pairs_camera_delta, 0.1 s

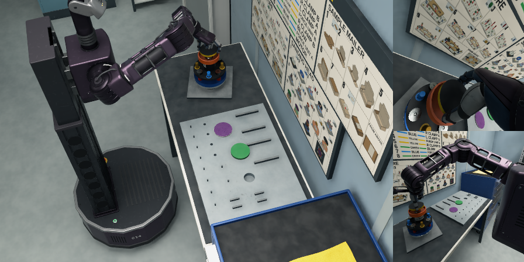R 51 -345 2024, 7 62 78, 98 11 -18, 68, tips 13 -2 105, 20 79 105, 5 79 105, -9 36 47, -18 35 43. Base. Camera 1577, -7 -62 -78

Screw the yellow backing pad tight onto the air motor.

position x=+1 y=+0 z=-1 rotation rx=+0.1 ry=+0.9 rz=+1.8 grip=-15 thumb thumb_x=+1 thumb_y=+36 thumb_z=-3 index index_x=-2 index_y=-19 index_z=+0 middle middle_x=-1 middle_y=-17 middle_z=-2 ring ring_x=+0 ring_y=-1 ring_z=+0 little little_x=+0 little_y=+0 little_z=+0 | base forward=+0 left=+0 turn_left=+0.0
